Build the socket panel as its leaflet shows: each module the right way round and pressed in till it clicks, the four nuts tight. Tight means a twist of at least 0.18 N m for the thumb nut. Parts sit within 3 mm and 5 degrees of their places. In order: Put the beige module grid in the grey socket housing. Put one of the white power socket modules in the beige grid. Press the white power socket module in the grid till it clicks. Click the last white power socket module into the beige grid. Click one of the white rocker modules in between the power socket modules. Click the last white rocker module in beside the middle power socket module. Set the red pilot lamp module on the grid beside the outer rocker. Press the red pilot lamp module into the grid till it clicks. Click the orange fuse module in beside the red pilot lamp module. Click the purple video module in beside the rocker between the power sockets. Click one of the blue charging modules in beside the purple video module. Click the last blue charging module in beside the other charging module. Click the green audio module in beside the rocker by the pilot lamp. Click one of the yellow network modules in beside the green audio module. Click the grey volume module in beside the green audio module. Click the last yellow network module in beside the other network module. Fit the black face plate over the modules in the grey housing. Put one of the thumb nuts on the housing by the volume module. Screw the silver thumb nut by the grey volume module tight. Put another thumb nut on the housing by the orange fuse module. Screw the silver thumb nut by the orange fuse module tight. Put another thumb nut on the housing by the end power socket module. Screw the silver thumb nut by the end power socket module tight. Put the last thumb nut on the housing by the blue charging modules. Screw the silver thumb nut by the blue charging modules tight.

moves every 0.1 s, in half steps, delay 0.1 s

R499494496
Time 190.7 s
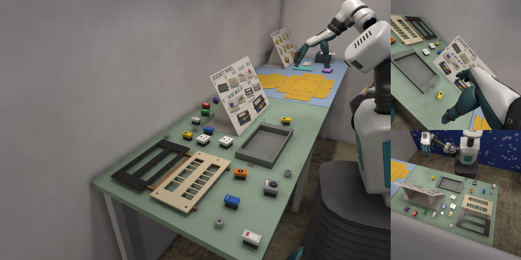C529 R614572508500600500406500533096t515488623i521606624m504606625r487607622l472604602e696577511

R501490496e494504507
R501484494e494498509
R503474495e494490511
R503464495e492482517
R501456494502500502500e489474520
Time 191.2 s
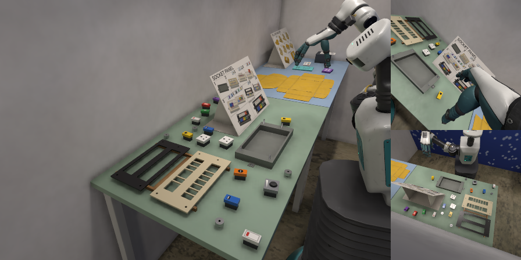C529 R614571508499600500406500533096t515488623i521606624m504606625r487607622l472604602e696576512

R501448494e503454507
R499440494e526424477
R501436494e537408463
R499440494e520426484
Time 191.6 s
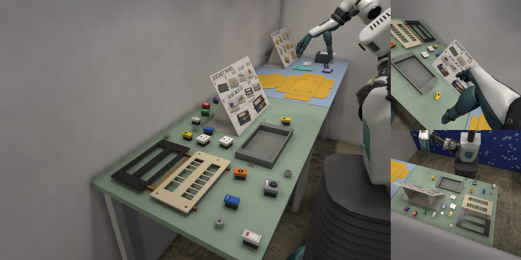C529 R614562508499600500406499533096t515488623i521606624m504606625r487607622l472604602e699566511

R499448494e500454510
R497452497e496462518
R497450497e503452507
R497448495e506446501
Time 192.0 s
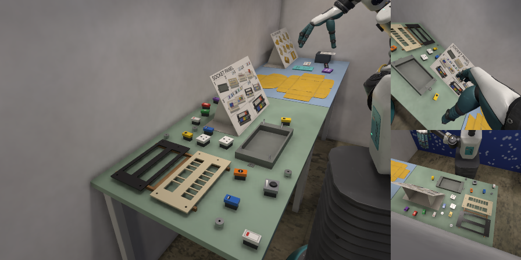C529 R615552508499600500406499533096t515488623i521606624m504606625r487607622l472604602e703552508

R499450494e500454508
R497452495e497462514
R497450497e503452505
R497450497e506446499
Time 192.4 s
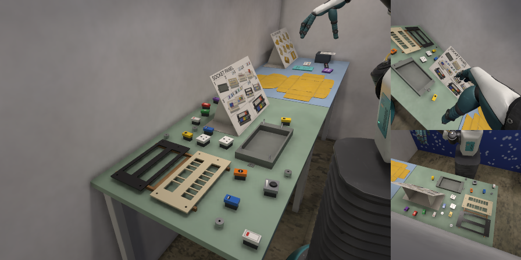C529 R615543507499600500406499533096t515488623i521606624m504606625r487607622l472604602e704541507

R497450495e506448499
R497452495e501456506
R497452497e501454504
R495454497e502454502
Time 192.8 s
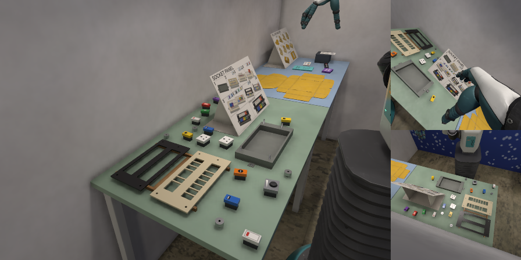C529 R615535508499600500406499533096t515488623i521606624m504606625r487607622l472604602e706530505

R495452497e504450501
R495448495e505444495
R497450495e502450502
R497454497e498456508
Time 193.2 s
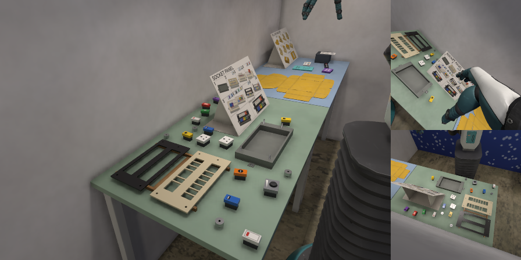C529 R615526508498600500406499533096t515488623i521606624m504606625r487607622l472604602e708518504

R495456497e498462510
R494454499e502452502
R495454497500500500500e502454502
R495454497e500454502
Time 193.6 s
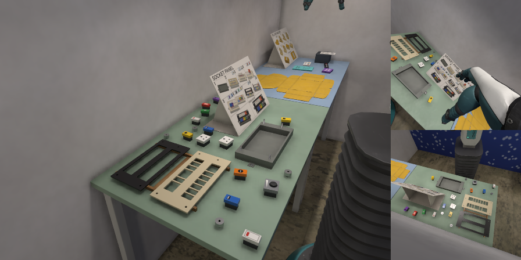C529 R615518508499600500406499533096t515488623i521606624m504606625r487607622l472604602e709508502

R495454497e499456504
R495454497e499458506
R495454497e498460508
R495456497500500498500e495464511
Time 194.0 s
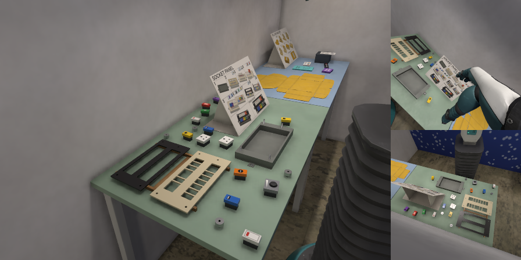C529 R614510508499600500406499533096t515488623i521606624m504606625r487607622l472604602e710497501

R495454497e495460511
R495454497e494466517
R493456496e490480528
R493466496e483500539
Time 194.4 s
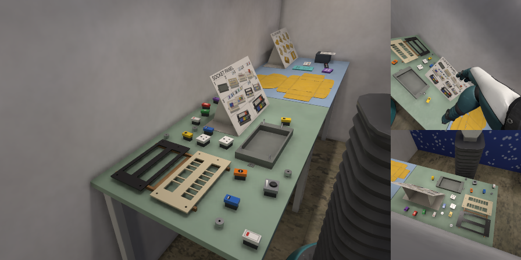C529 R614502508499600500406499533096t515488623i521606624m504606625r487607622l472604602e710488501

R494474499e485502530
R494484499
hold
hold
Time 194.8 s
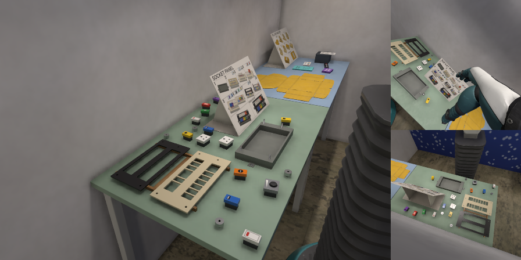C529 R614497508499600500406500533096t515488623i521606624m504606625r487607622l472604602e709486505

hold
hold
hold
hold
B499499504
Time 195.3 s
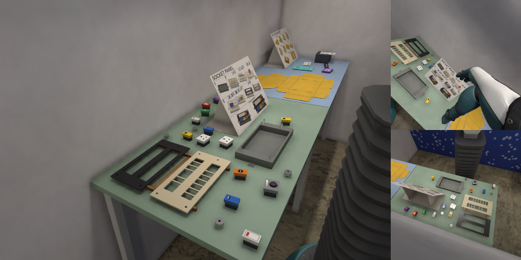C529 R614497508499600500406500533096t515488623i521606624m504606625r487607622l472604602e709485504

B498497511
B497494519
R496496499 B495491527
B494488536
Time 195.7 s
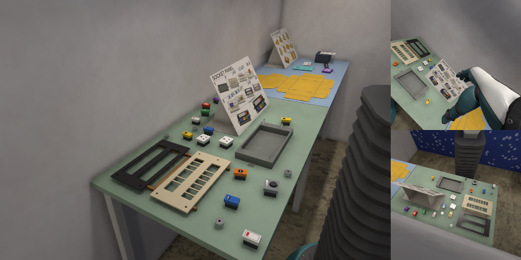C529 R612497507500600500405499530096t515488623i521606624m504606625r487607622l472604602e707485507

B492486543
B491483550
B490481557
B490479563
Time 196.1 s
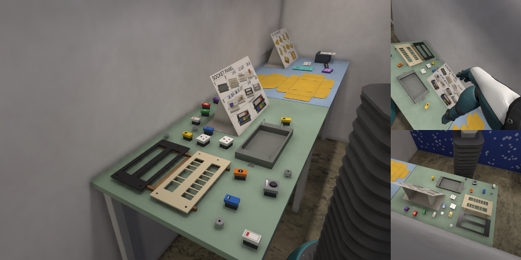C529 R604497507499600500402499519096t515488623i521606624m504606625r487607622l472604602e699485518

B489478569
B489476573
B488474578
B487474580
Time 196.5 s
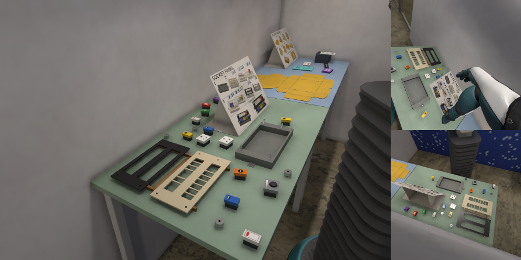C529 R591497503499600500400499499096t515488623i521606624m504606625r487607622l472604602e682485532

B486473584
B486471587
B486471586
B486471588
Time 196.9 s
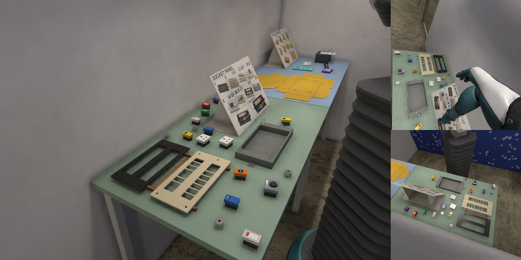C529 R577497496500600500403499475096t515488623i521606624m504606625r487607622l472604602e658485545

B487472587
B487472587
B487473583
B487473582
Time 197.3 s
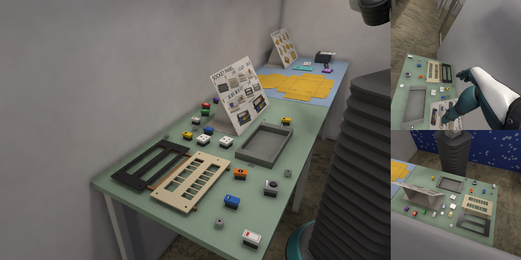C529 R564497485500600500412499452096t515488623i521606624m504606625r487607622l472604602e631485552

B487475577
B488476573
B488477569
B490479563
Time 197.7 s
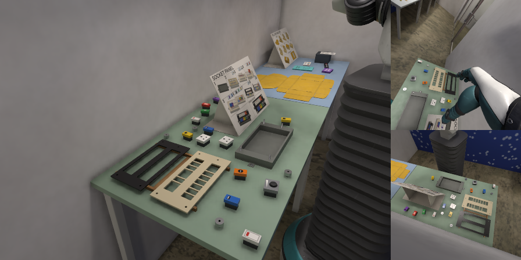C529 R556497472500600500425500434096t515488623i521606624m504606625r487607622l472604602e606485553

B491482556
B492484550
B492486543
B494488535
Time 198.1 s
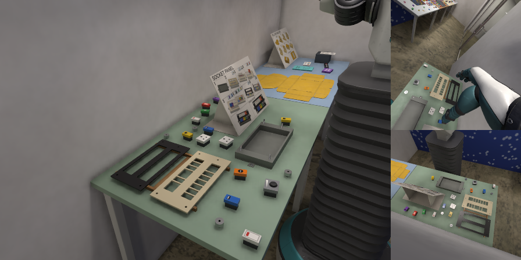C529 R551497461500600500437500422096t515488623i521606624m504606625r487607622l472604602e587484549

B495491528
B497494519
B498497511
hold
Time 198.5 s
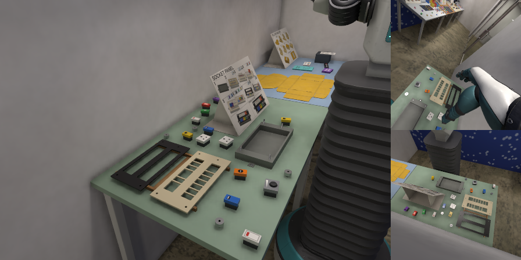C529 R550497456500600499444499417096t515488623i521606624m504606625r487607622l472604602e578484547

hold
hold
hold
hold
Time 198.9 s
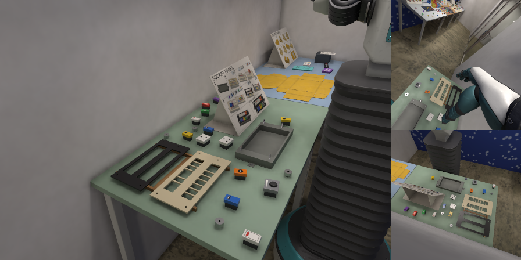C529 R550497455500600500445500417096t515488623i521606624m504606625r487607622l472604602e577485546

hold
Rr500499500
Ri501500500m501500500r500482501l500495503
Ri502500500r501452490l503467506
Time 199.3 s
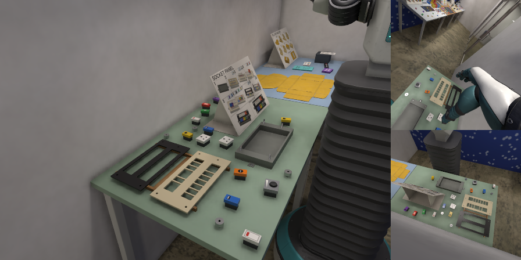C529 R550497455500600499445499417096t515488623i521606624m504606625r487606622l472604602e577485546

Ri502500500m502500500r502438461l507440489
Rr502456449l507443460
Rr501482461l502470455
Rr501498481l500495471
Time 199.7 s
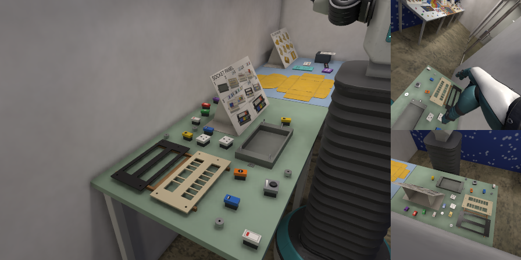C529 R550497455500600500445499417096t515488623i523606624m506606625r489542587l478544592e577485546

Rl501501489
Rr500500495l501500495
hold
R498494491498502500500
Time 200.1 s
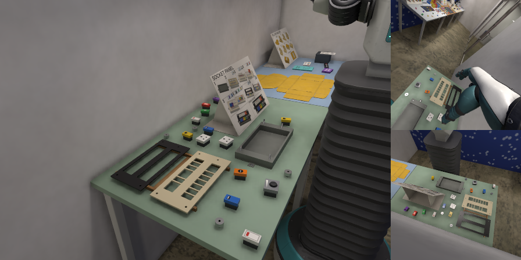C529 R550497455500600499445499417096t515488623i523606624m506606625r490540568l479539561e577485546

R492492488496502499500
R485492484495504497500
R477490483493506496500
R470490479491508496500
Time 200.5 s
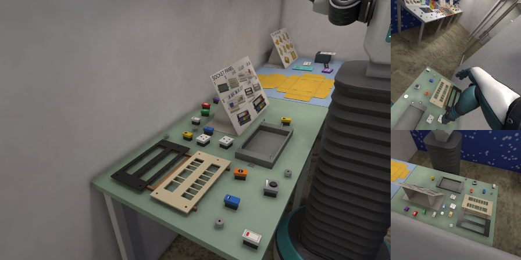C529 R548497454501600497444498417096t515488623i523606624m506606625r490540566l479539560e575486546

R464490476487510493500
R459490472485512493500
R451492471484514490500
R443494469484516490500
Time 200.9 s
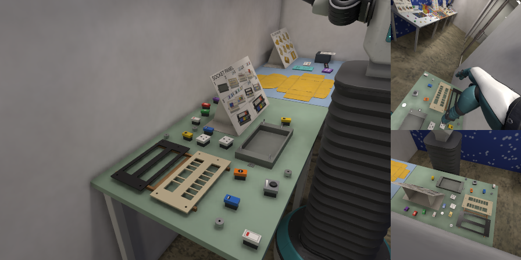C529 R542496450505599489438494422096t515488623i523606624m506606625r490540566l479539560e569491542

R437500468483520486500
R432504464481522485500
R426512463480524481500
R418522461478526479500
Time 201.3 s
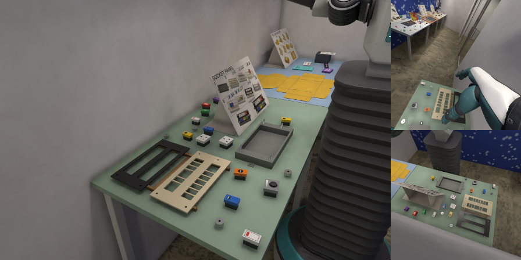C529 R530496445511596476428491431096t515488623i523606624m506606625r490540566l479539560e561498537

R414532463479530477500e447586443
R413544460481532475500e452588440
R410558462484534472500e463580443
R411574460484536470500e470582440
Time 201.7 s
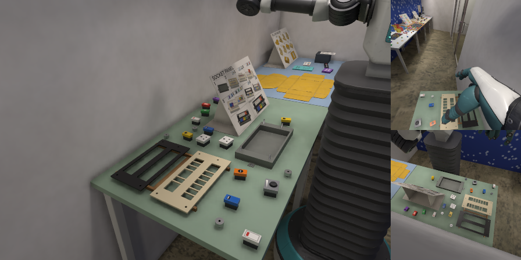C529 R513502438520589460416495447096t515488623i523606624m506606625r490540566l479539560e552512527

R413590460485538468500
R416608461487540464500
R422622462492542463500
R433640461494542462500
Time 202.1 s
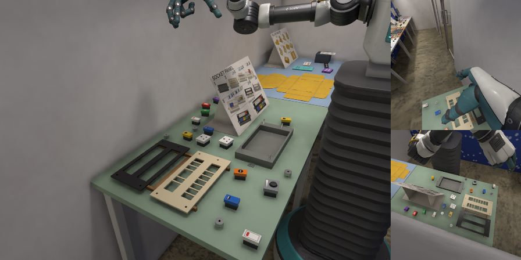C529 R496519430527579445406511469096t515488623i523606624m506606625r490540566l479539560e547529516

R447656462498544461500
R461672465503544460500
R476678468506544462500
R488688473510542465500
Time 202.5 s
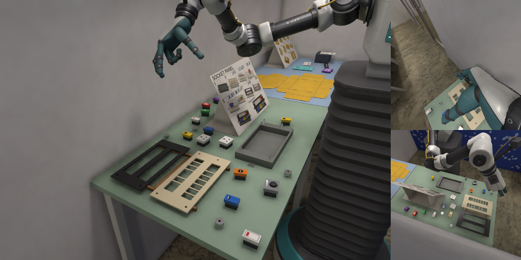C529 R484549423530569435407536496096t515488623i523606624m506606625r490540566l479539560e548548502

R496688481517542471500
R502674490523538480500
R504652499528532492500
R503620507532522503500
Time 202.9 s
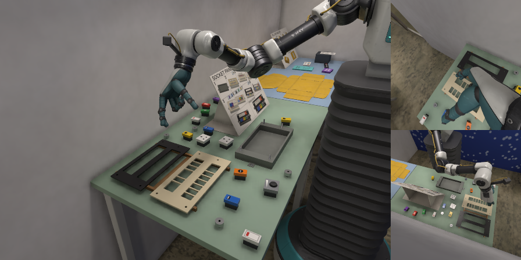C529 R482585419526570433419554524096t515488623i523606624m506606625r490540566l479539560e555564489

R501592513533516509500
R505574513534512512500
R510566512534508512500
R515560507534506512500
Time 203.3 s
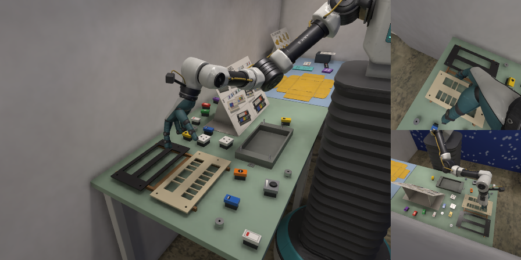C529 R482607421516583447422544545096t515488623i523606624m506606625r490540566l479539560e562573478

R517552506532504511500
R522548503530502511500
R524540501528500510500
R527536500528498510500
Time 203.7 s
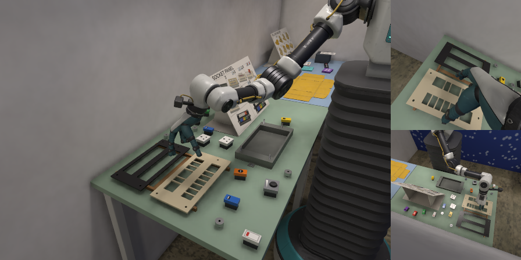C529 R484619423509594466421528555096t515488623i523606624m506606625r490540566l479539560e568577470

R527530498527498508500
R526524495525496508500
R524518495521496507500
R524514495519496506500
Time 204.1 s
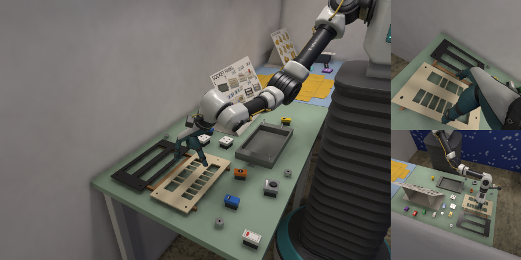C529 R489626423505599483419513557096t515488623i523606624m506606625r490540566l479539560e574580463

R522512495517496506500
R520508494515496505500
R516504493511496505500
R513502495507498504500
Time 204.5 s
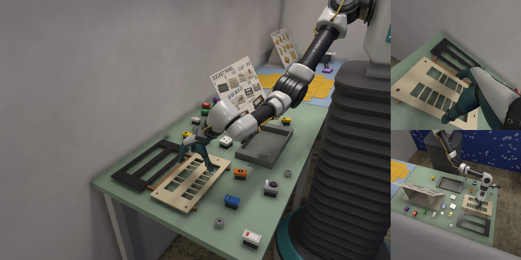C529 R493629422501600496417503556096t515488623i523606624m506606625r490540566l479539560e578582459

R509502496506498501500
R506498499
hold
hold
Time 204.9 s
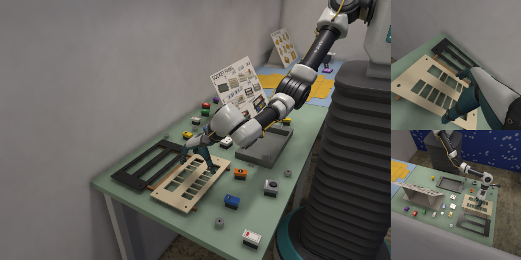C529 R494630422500600500416500554096t515488623i523606624m506606625r490540566l479539560e579582458

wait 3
R504494501
R504492501
hold
hold
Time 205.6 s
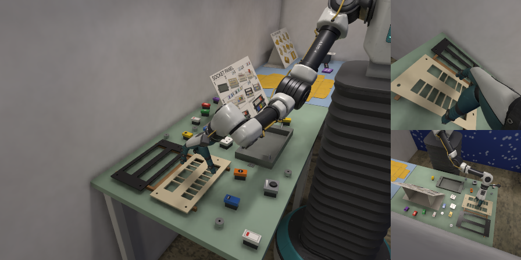C529 R494630422500600500416500555096t515488623i523606624m506606625r490540566l479539560e580582458

hold
R504508501
R506518501
R508530500
R508532502
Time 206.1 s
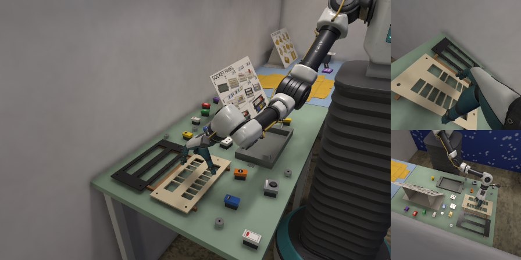C529 R495632422500600500416500554096t515488623i523606624m506606625r490540566l479539560e580582458

R508534502500500502500
R508532502
R508528500
R506522499
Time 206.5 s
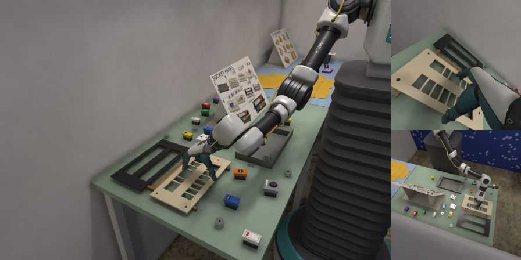C529 R495639422499600500416499555096t515488623i523606624m506606625r490540566l479539560e581583457

R504518501
R504516501
R504512501
R502508498
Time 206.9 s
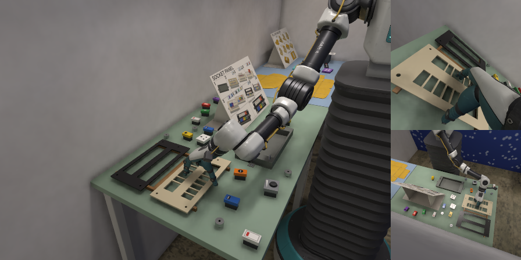C529 R496644422499600500416499555096t515488623i523606624m506606625r490540566l479539560e582583456

hold
R502500500
hold
hold
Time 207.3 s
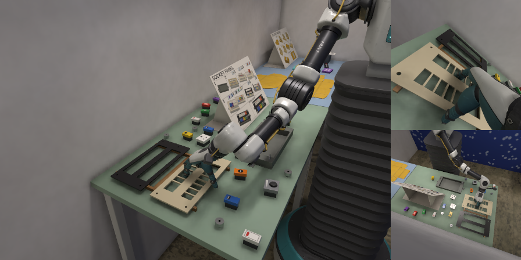C529 R496645422499600500416499554096t515488623i523606624m506606625r490540566l479539560e582583456

hold
Rt500505501i500492501m500495500
hold
Ri501493501m500495500
Rt500507500i501495500m500495500
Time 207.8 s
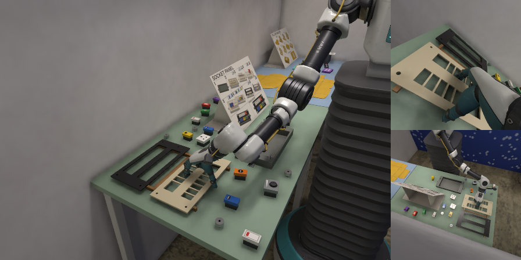C529 R496645422499600500416499554094t515492624i523599625m506602625r490540566l479539560e582583456

Ri501500500m500495500
Rt500501500i500501500m500495500
Rt500504501i499498500m500499500
Rt500515502i499490501m500494500r500501499l500500499
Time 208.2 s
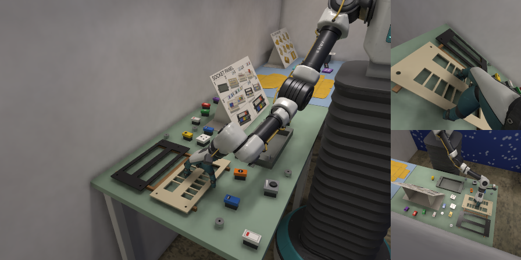C529 R496645422499600500416499555089t515495624i524599625m506599625r490540566l479539560e582583456

Rt500529501i499486501m500488500r500500497l501500497
Rt501537499i499482501m500483499
Rt501535499r500500497l501501497
R502492500r500500497l501501497
R502486500
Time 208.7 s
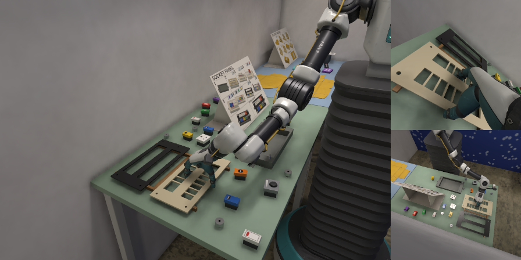C529 R496645422499600500416499555085t515497624i524597625m506598625r490540563l479539557e582583456

R502478500r500500497l500500498
R503476503
R502476502t502534499r500501497l500500498
R503480503
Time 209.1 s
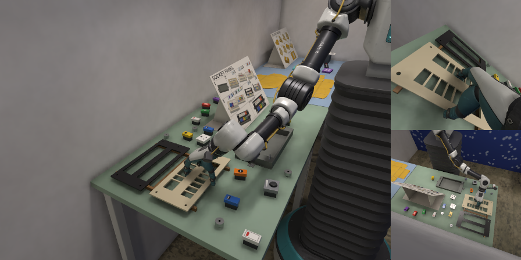C529 R496643422499600500416500555085t515497624i524597625m506598625r490540560l479540554e582583457

R502482500
Rr500501498l500501499
R502492500
hold
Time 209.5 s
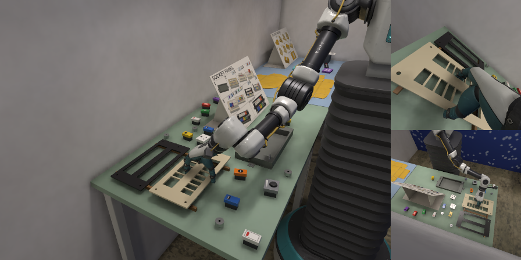C529 R496640422499600500416500554085t515497624i524597625m506598625r490541557l479540552e582583457

Ri499481501r500502499l500501499
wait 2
R504482499
R507468497
R509452498
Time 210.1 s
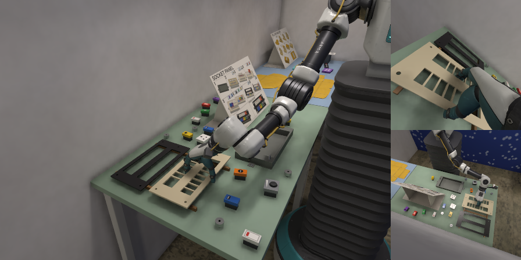C529 R496640422499600500416500555085t515497624i524597625m506598625r490543556l478542551e582583457

R514448501
R531456509
R549472517
R565486522
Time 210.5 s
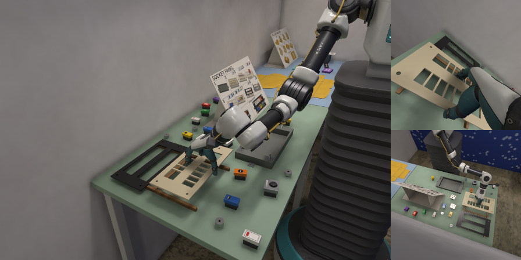C529 R499631422499600500416499554085t515497624i524597625m506598625r490543556l478542551e583585460

R570490526
R574494527500502500500
R572494526
R572494526
